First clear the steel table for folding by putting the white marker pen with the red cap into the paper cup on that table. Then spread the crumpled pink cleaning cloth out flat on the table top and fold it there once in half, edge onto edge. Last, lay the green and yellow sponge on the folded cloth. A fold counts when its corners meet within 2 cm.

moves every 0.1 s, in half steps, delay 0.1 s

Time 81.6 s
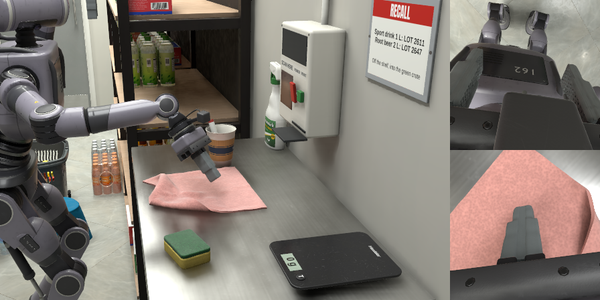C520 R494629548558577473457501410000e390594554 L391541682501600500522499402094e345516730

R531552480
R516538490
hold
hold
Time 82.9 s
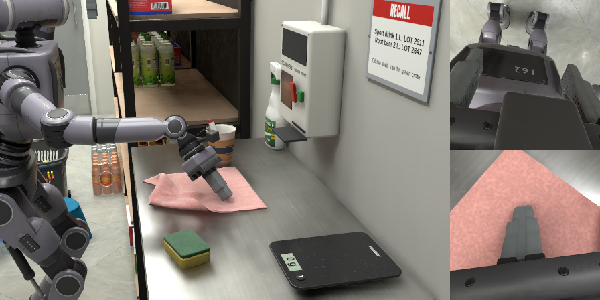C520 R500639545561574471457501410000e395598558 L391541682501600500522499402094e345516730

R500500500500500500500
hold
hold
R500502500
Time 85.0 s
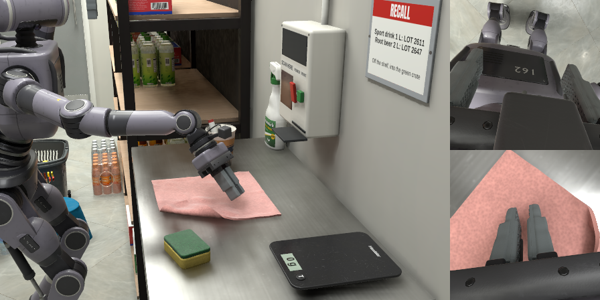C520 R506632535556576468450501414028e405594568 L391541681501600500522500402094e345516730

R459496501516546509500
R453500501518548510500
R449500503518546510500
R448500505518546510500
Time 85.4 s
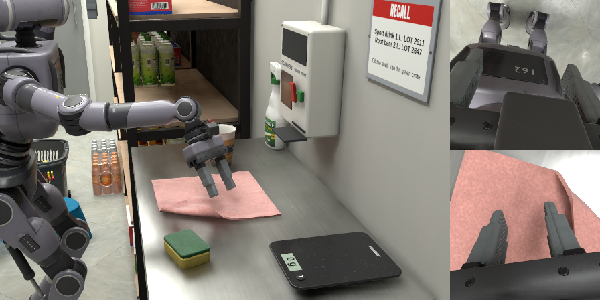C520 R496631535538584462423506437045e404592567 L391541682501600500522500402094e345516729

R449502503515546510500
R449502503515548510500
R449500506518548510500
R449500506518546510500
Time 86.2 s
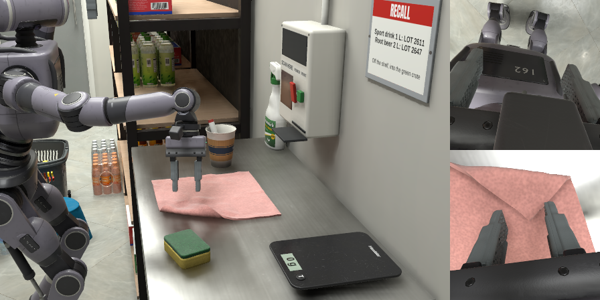C520 R474631538500596472400500502045e405590567 L391541682501600500522500402094e345516730

hold
hold
R501524496
R501544493
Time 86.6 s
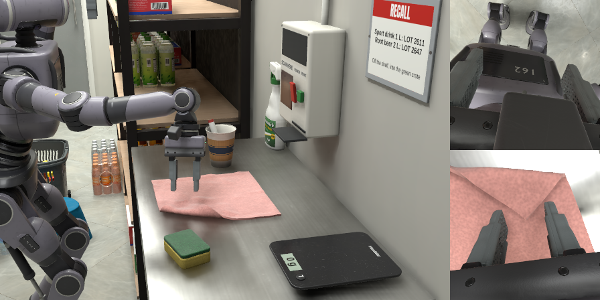C520 R474633538499596472400500503045e405590568 L390541682501600500522499402094e345516730

R501540496
R500526497
R500512500
hold
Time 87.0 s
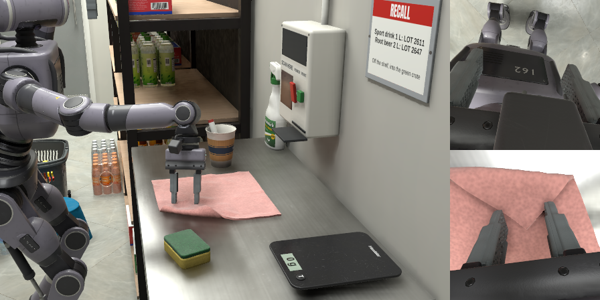C520 R474639537499596472400499503045e405592568 L391541682501600500522499402094e345516730

R500500500
hold
R500500500501500499490
R500500500501500499490
R500500500500500500490
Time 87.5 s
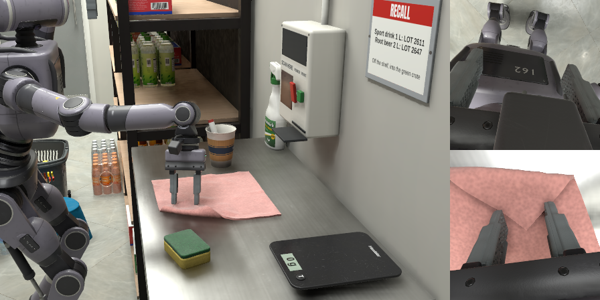C520 R474640537499596473400500503045e404593567 L391541682501600500522499402094e345516730

R500500500500500500490
R500500500500500500490
R500500500500500500490
R500500500500500500490
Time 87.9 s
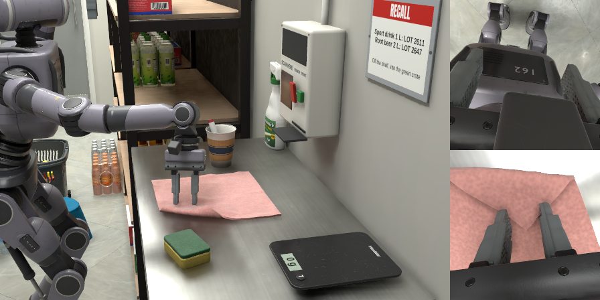C520 R474640537499596473400500503027e404593567 L391541682501600500522499402094e345516730

R500500500500500500490
R500500500500500500492
R500500500500500500493
hold
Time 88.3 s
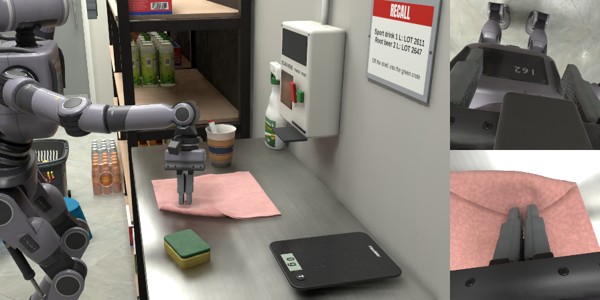C520 R474640537499596473400500503006e404593567 L391541682501600500522499402094e345516730

R500500500500500500495
hold
hold
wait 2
R498472487497500497500
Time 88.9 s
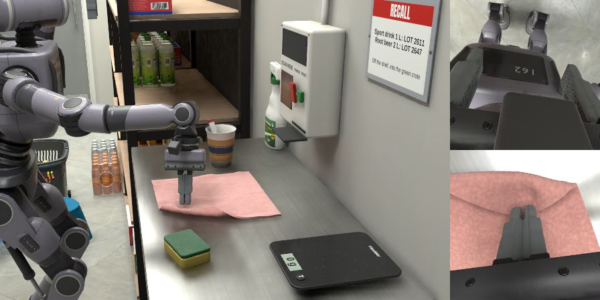C520 R474640537499596473400500503003e404593567 L391541682501600500522499402094e345516730

R496448475495500493500
R491446462495500493500
R489456453494500492500
R487472443495500493500
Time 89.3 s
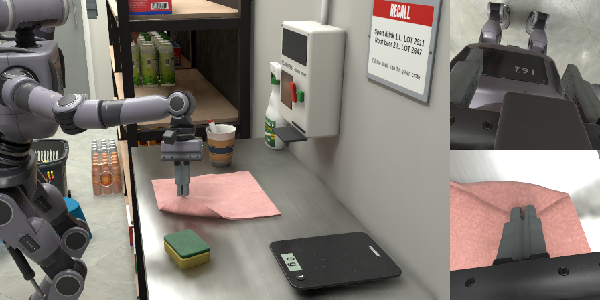C520 R473631532503595470400504503003e402590564 L390541682501600500522499402094e345516730

R485486441496500496500
R491496462497500497500
hold
R500500500499500499500
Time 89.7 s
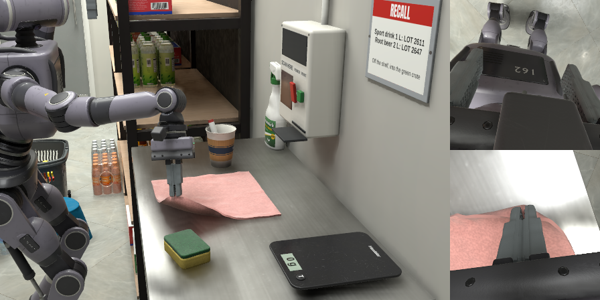C520 R470627521507594467400508503003e399588561 L391541682501600500522499402094e345516730

hold
R500500500
hold
R501500501500500500540
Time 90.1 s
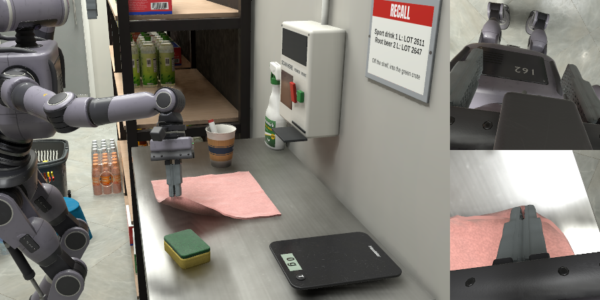C520 R470627521507594467400508503003e399588561 L391541682501600500522499402094e345516730

R500500500500500500540
R500500500500500500540
R500500500500500500540
R500500500500500500540
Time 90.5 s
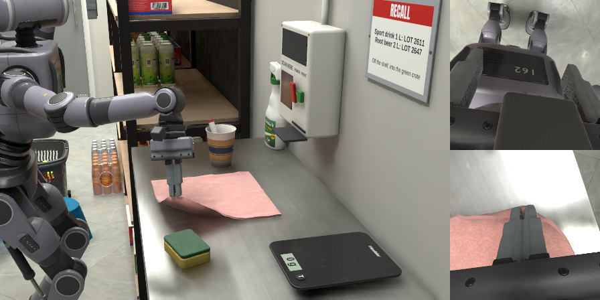C520 R470627521507594467400508502009e399588561 L391541682501600500522499402094e345516730

R500500500500500500520
hold
hold
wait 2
R501498493497474497506
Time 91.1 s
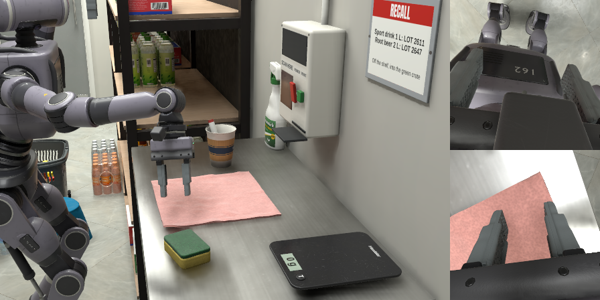C520 R470627521507594467400508502044e399588561 L391541682501600500522499402094e345516730

R499498486493448496500
R496498483493440496500
R499498486494440495500
R501498487494440495500
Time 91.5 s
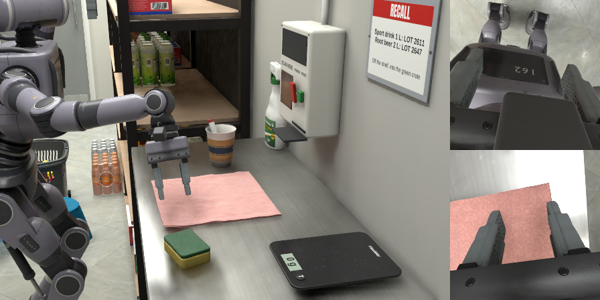C520 R470627519520592467405510471050e391590554 L391541681501600500522499402094e345516730

R499498486493442496500
R498498487493442496500
R499498489493440496500
R498498490493440496500
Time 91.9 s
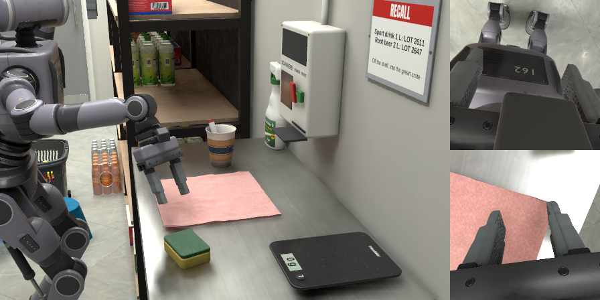C520 R470626516537589474428510432050e381589548 L391541682501600500522499402094e345516730

R496498489493440496500
R497500492493440496500
R497502495493440496500
R497502495493440496500
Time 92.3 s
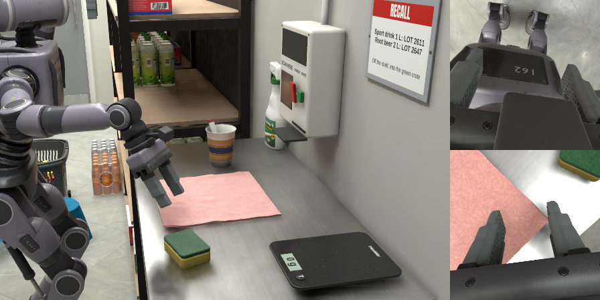C520 R470626514548587489466507406050e376588545 L391541682501600500522499402094e345516730

R496502496493440496500
R494506495494444498500
R495514493494452498500
R495536493497472497500
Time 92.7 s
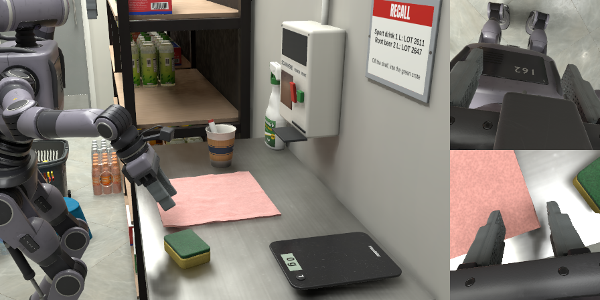C520 R468627512552585509515502401050e382589548 L391541682501600500522499402094e345516730

R495552493499490499500
R497538495
hold
hold
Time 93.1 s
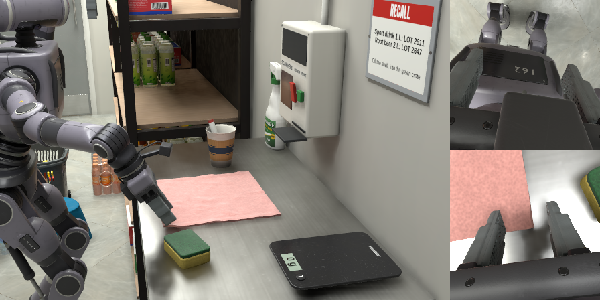C520 R468635511552585513523500403050e382592549 L391541681501600500522500402094e345516730

hold
R499502499500500500478
R500504500
R499508501
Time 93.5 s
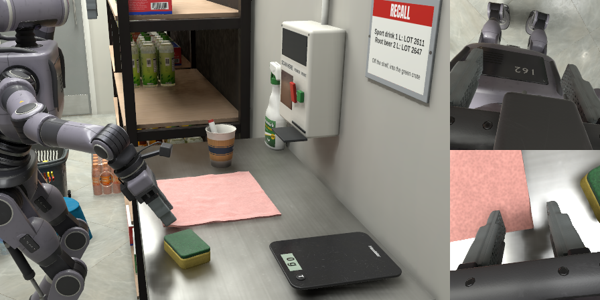C520 R468635511552585512523500403050e382592549 L391541682501600500522499402094e345516730

R499510501499500501500
R500510500
R501510501
R500510500
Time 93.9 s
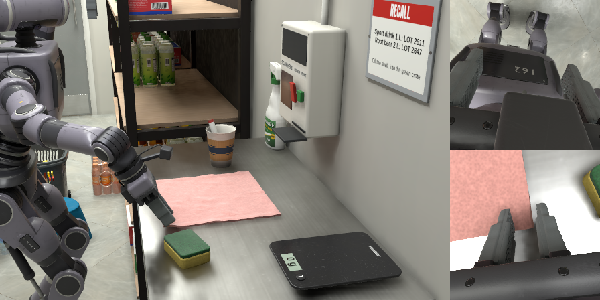C520 R468637511551585512523500403028e382592548 L391541682501600500522499402094e345516730

R500510500
R500510500
R500510500
R500510500
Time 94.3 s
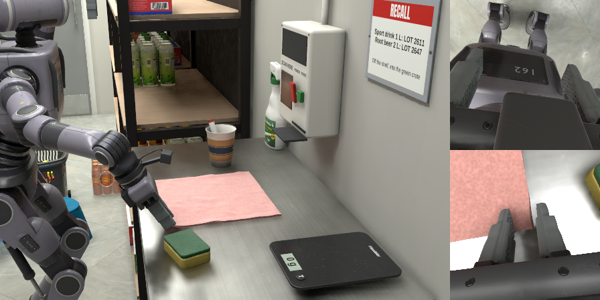C520 R468639511551585512523500403028e382593549 L391541682501600500522499402094e345516730

R500514500
R500500500
hold
hold
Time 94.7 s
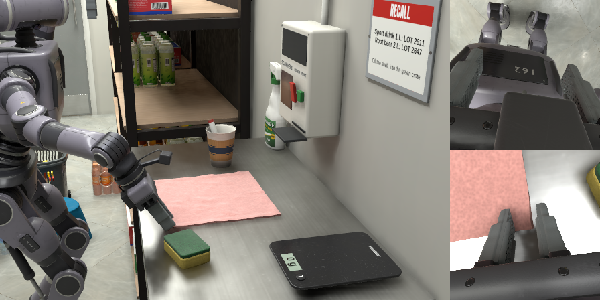C520 R467639511552585512523500403028e382593549 L390541682501600500522499402094e345516730

hold
R500502500
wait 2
R500504500
R500504500500500500472
R500504500
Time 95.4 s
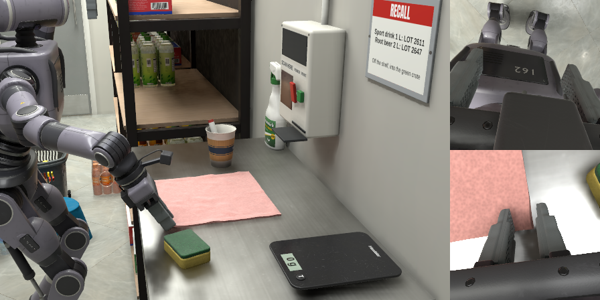C520 R468639511551585512523500403028e382593548 L391541682501600500522499402094e345516730

hold
hold
hold
hold
R496468510
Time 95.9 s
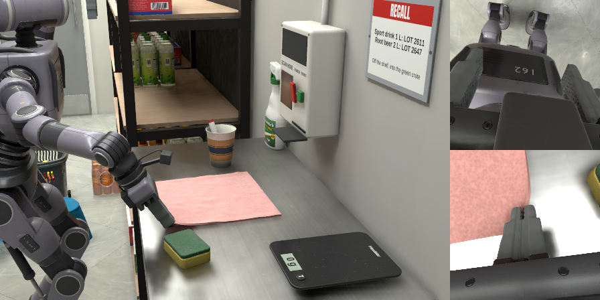C520 R468639512552585512523500403003e382593548 L390541682501600500522499402094e345516730

R494436522499502501500
R491424532
R489430543
R486440552
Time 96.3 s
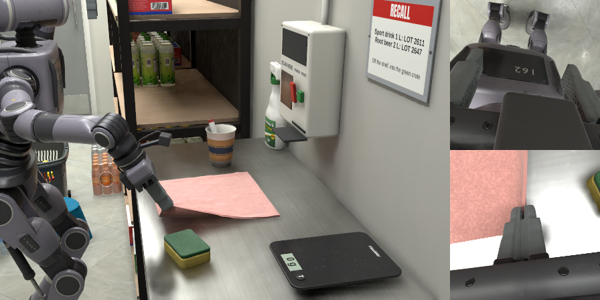C520 R466628516551585511522499402002e376589545 L391541682501600500522500402094e345516729

R484448561
R482458569
R480468573500500500500
R479480578
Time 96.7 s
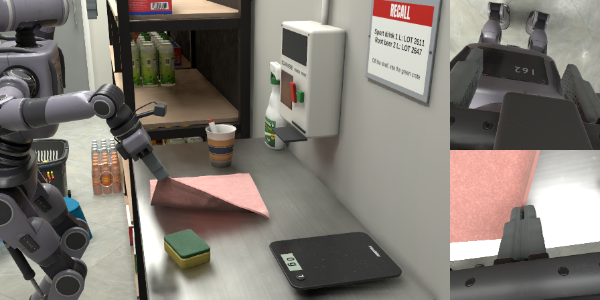C520 R462616531551585511522499402002e364583541 L391541682501600500522500402094e345516729

R479488581
R478496579
R478504579
R479516578
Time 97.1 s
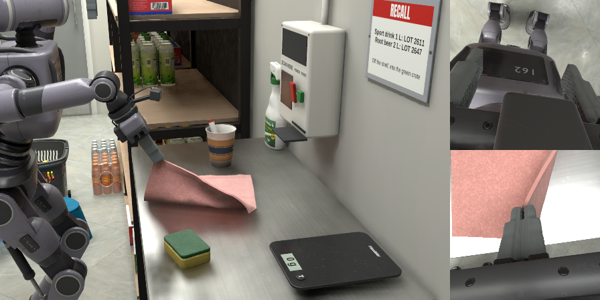C520 R457614547551585510522499402002e359580540 L391541682501600500522500402094e345516729

R480526573
R482538569
R482548559
R486552549
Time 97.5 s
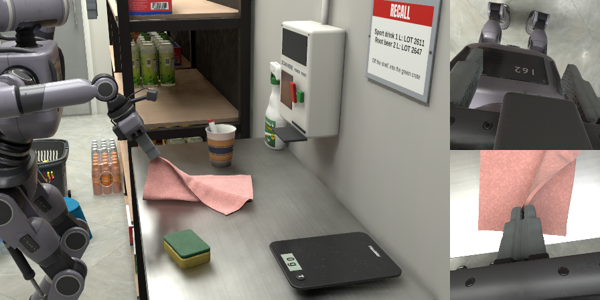C520 R453619564551586510522499402002e355578540 L391541682501600500522500402094e345516729

R490554539
R493554529
R493552520
R495532512
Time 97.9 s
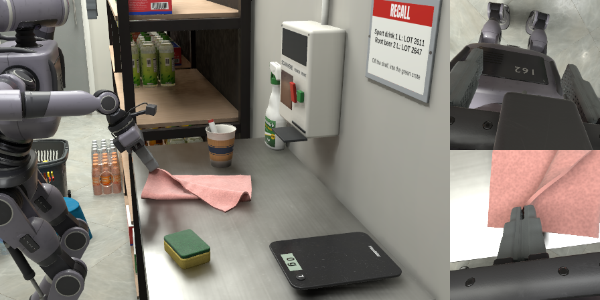C520 R450631572550586511522499402003e356578540 L391541682501600500522500402094e345516730

hold
R500500500499500501500
R500500500
hold
